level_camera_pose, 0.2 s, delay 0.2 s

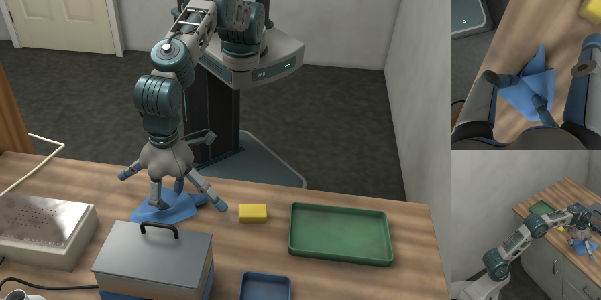R -128 684 668, 0 100 0, -39 0 -92, 42, tips 0 -31 158, 124 0 138, 0 30 157, -124 0 138. Camera 1508, -1 64 77, 100 1 0
R468671417500600500461500408042t500500500i500500500m500500500r500500500

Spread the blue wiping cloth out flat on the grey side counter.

R470671415500600500461500408042
